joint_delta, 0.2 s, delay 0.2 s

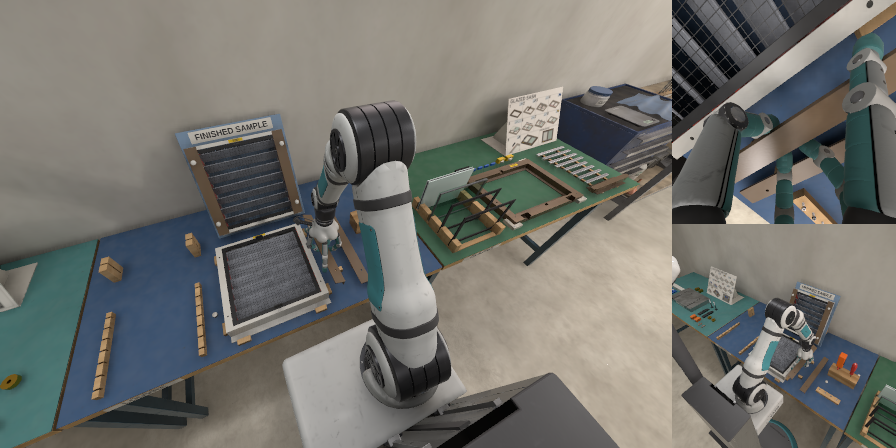R joints 4 31 117 6 32 81, 520 -16 76, 0 6 -100, -1 -100 -6, 31, tips 0 -22 144, 98 -33 141, 14 20 145, -14 20 145, -91 -31 144. Torso joints 753. Base. Camera 13 156 846, 59 -26 -77, -40 -92 0

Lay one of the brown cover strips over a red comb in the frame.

R459499502560498484484t500504499i502501499m496494497r504493497l501502501 B500500500
